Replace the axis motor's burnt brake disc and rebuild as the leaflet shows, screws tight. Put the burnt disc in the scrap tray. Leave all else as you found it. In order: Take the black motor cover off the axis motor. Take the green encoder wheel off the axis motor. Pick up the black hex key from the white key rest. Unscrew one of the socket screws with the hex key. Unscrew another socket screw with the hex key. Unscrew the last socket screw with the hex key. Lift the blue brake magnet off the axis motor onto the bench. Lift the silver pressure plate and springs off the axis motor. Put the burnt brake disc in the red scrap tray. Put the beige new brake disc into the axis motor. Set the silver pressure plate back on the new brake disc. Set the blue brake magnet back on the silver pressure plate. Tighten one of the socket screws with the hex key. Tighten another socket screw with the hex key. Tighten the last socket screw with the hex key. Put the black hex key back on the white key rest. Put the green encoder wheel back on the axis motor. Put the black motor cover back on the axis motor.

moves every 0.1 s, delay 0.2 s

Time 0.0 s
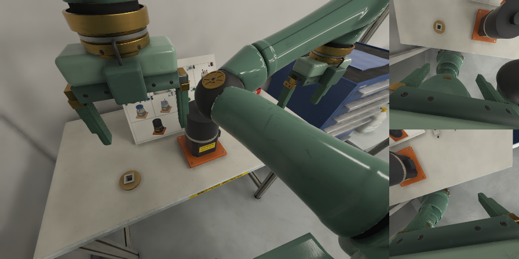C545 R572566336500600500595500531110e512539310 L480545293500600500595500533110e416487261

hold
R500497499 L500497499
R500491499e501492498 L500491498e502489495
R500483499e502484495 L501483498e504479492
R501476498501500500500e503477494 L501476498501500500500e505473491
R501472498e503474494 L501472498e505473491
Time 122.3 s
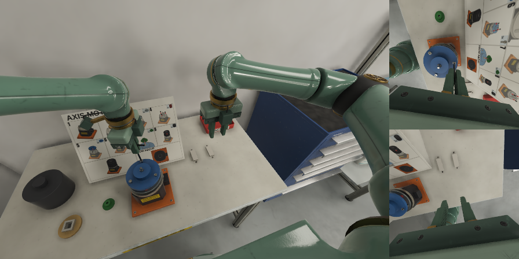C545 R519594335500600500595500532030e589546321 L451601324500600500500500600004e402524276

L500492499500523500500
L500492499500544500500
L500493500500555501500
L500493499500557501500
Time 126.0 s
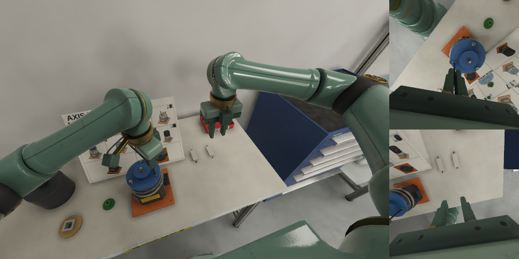C545 R519594335500600500595500532030e589547321 L466603311500600500424500565004e408569274

L500501500500467500500
L500500500499451499500e494486503
L500500500499445499500
L500499500500445500500
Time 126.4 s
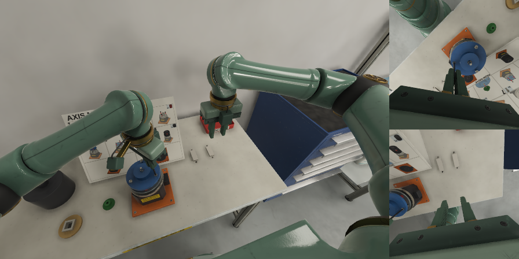C545 R519594335500600500595500532030e589547321 L466603311500600500412499548004e407567275

L500499499500445500500e495483503
L500499499500445500500
L501499499499444499500
L501499499499444499500
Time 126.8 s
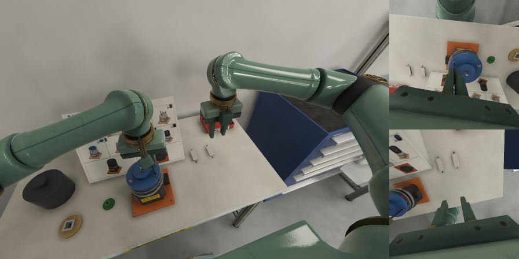C545 R519594335500600500595500532030e589546321 L466603311500600500407500462004e404558276

L501499499500445499500e497484502
L501499499500445500500
L502499499499445499500
L502499499499445499500
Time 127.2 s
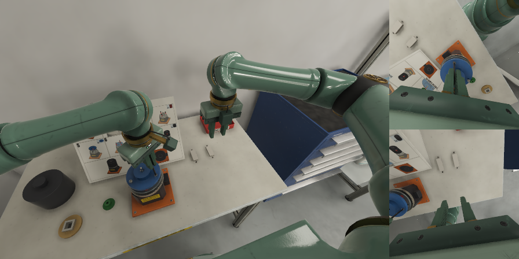C545 R519594335500600500595500532030e589546321 L466603311500600500454500411004e403552277

L501499499500444499500e499486501
L501499499500445499500
L500499499500445499500
L500499499499444499500
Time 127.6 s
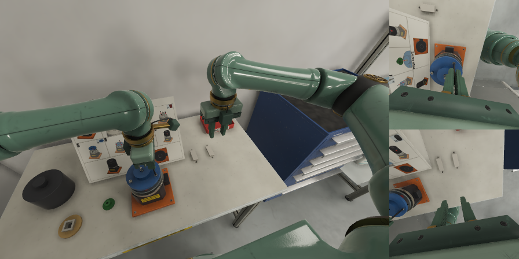C545 R519594335500600500595500532030e589546321 L466603310499600500541501409004e403544278

L500499499499445500500
L501499499499444500500
L501499499499445500500e503484501
L500499499499445499500
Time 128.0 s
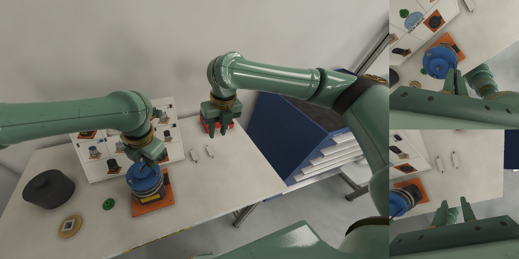C545 R519594335500600500595500532030e589546321 L466603311500600500594500466004e404536278

L500499498500445499500
L501499498500444499500
L501500499499444500500
L501500499499445499500
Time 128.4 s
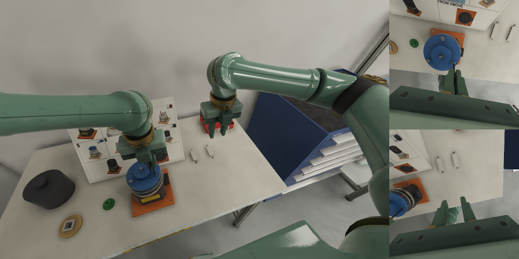C545 R519595335500600500595500532030e589547321 L466603311500600501590500543004e405529279

L500500499499444499500e506485499
L500498499500457499500
L500496499500478500500
L500494499
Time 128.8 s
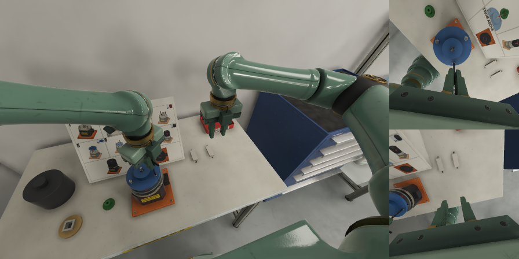C545 R519594335500600500595500532030e589547321 L466603311500600500533500594004e407522279

L500494499500516500500
L500496500500539500500
L500499500500552500500
L500500500500556501500
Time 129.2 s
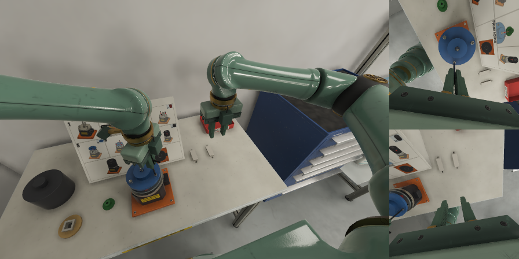C545 R519594335500600500595500532030e589546321 L466601311500600500537500593004e406523278

L500500500500557501500e493522500
L500499500500557500500
L500499500500556500500
L500500500501557500500
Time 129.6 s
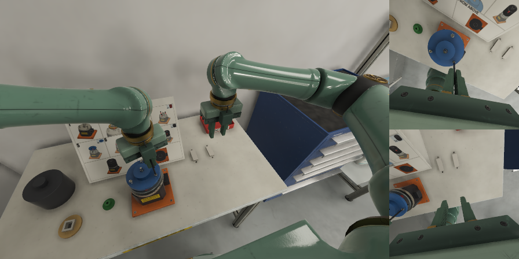C545 R519594335500600500595500532030e589547321 L466601311500600500593500537004e404531278

L500500499501557500500
L500500499501557500500
L500499500501556501500e498519499
L500500500501556501500
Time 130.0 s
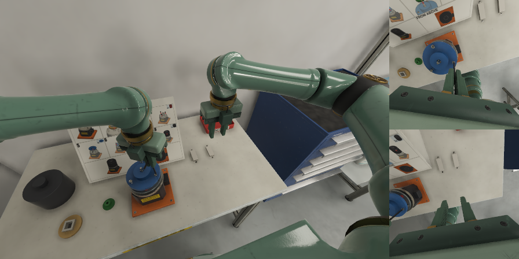C545 R519594335500600500595500532030e589547321 L466601311500600500590500457004e403538278

L500500500500557501500
L500500499500557501500
L500499499500557500500e501520498
L500499499501557500500
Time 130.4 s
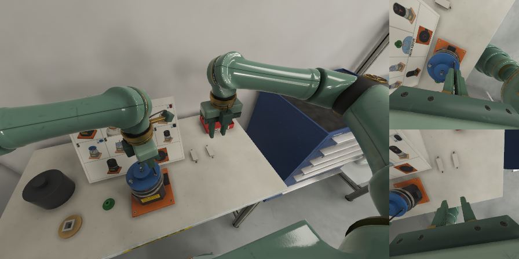C545 R519594335500600500595500532030e589546321 L466601311500600500531500405004e403545278

L500500500501557500500
L500500500501557501500
L500500500501557501500e504519498
L500500500501557500500
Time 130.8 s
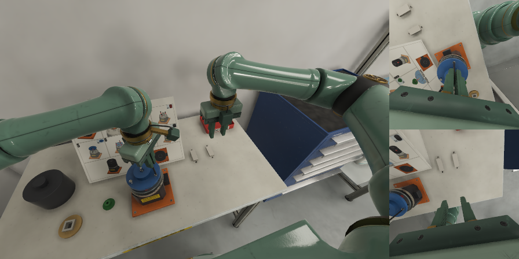C545 R519594335500600500595500532030e589547321 L466601311500600500461500408004e403552277

L500500499500557500500
L500499500501556501500e506518498
L500500500501557501500
L500500499501557500500
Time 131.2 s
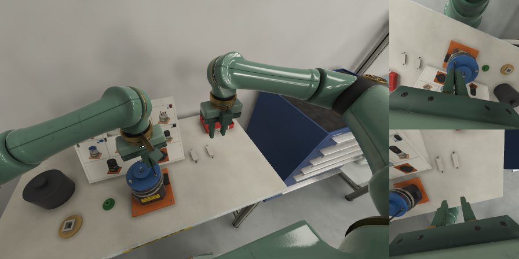C545 R519594335500600500595500532030e589547321 L466601311500600500403500476004e405561276

L500500499500557500500
L500500500500556501500
L500500500501540501500
L500500500501518500500
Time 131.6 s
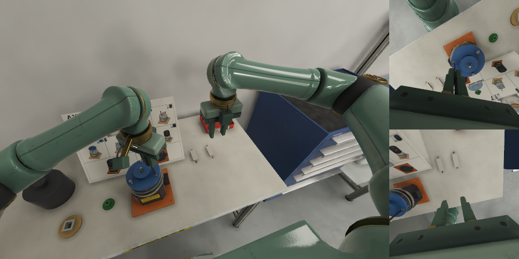C545 R519594335500600500595500532030e589546321 L466601311500600500416500554004e408567275

L500499499
hold
hold
L501500500
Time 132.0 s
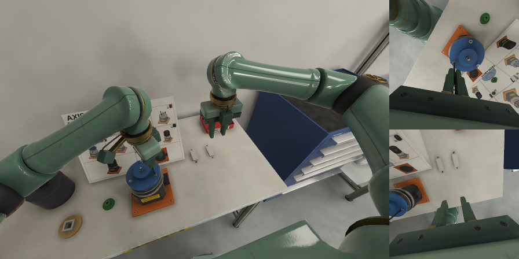C545 R519594335500600500595500532030e589546321 L466601311500600500433500574004e408569274

L501502500
L501503500
L500503499
L500502499
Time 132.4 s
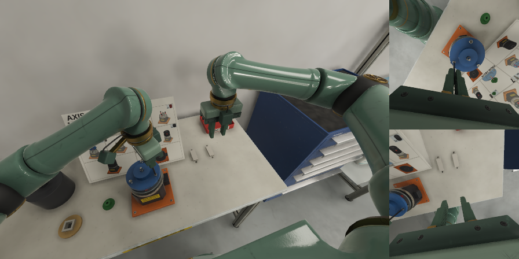C545 R519594335500600500595500532030e589546321 L467602311500600500433500574004e409569274

L500502499
L500501500500484500500
L500500500499462500500
L500499500499448499500
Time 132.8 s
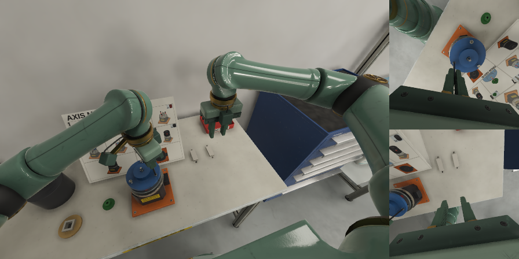C545 R519594335500600500595500532030e589546321 L467603311500600500427500568004e408569274

L500499499499444500500
L500499499499443500500e493481503
L500499499499443500500
L500499498500444500500
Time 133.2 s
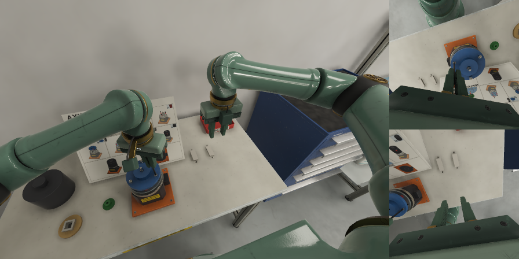C545 R519594335500600500595500532030e589546321 L466603311500600500400500507004e406563275

L500499498500443500500e495483502
L501499498499443499500
L501499498499443499500
L501499499499444499500
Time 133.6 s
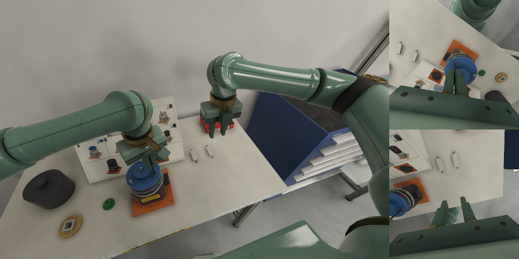C545 R519594335500600500595500532030e589547321 L466603311499600501434500425004e403554277

L501499499499444499500
L501499499499443499500e499485502
L501499499499443499500
L501499499499443499500
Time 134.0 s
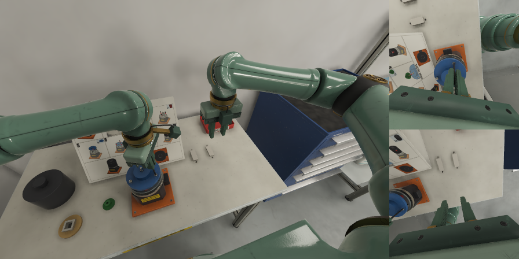C545 R519594335500600500595500532030e589546321 L466603310500600500509500400004e403546278

L501499499499443500500
L501499499499444500500
L500499499499443500500e502485501
L500499498499443499500
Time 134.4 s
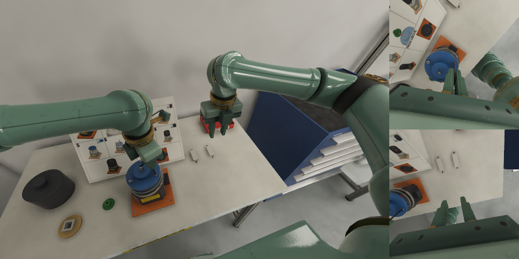C545 R519594335500600500595500532030e589546321 L466603311500600500579500439004e403538278

L500499498499443499500
L500499498499444500500
L501499498499444500500
L501499499499443500500
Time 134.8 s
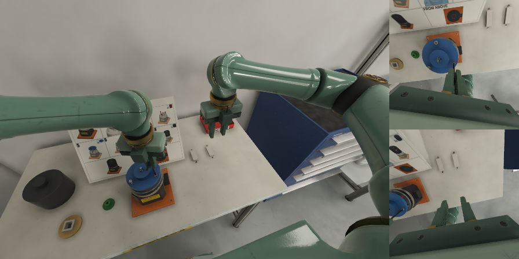C545 R519594335500600500595500532030e589546321 L466603311500600500599500516004e404532278

L500499499499443500500
L500500499500444499500e505484500
L500500499500445500500
L500498499500460500500
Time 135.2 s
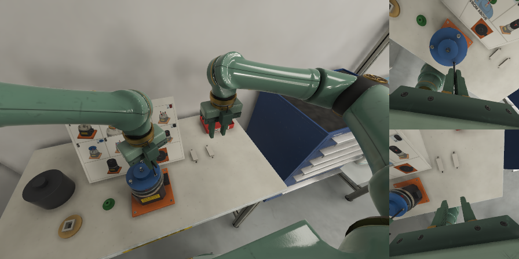C545 R519594335500600500595500532030e589546321 L466603311500600500555500583004e407524279

L500496499499481500500
L500493499500498500500
L500494498500520500500
L500497499500542500500
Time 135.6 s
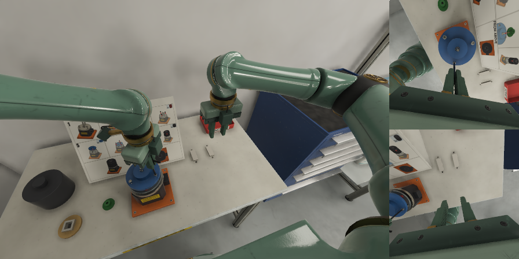C546 R519594335500600500595500532030e589546321 L466601310500600500523500597004e408519278

L500499500500554500500
L499499501500557500500e492521500
L500500500501556500500
L500500499501557500500
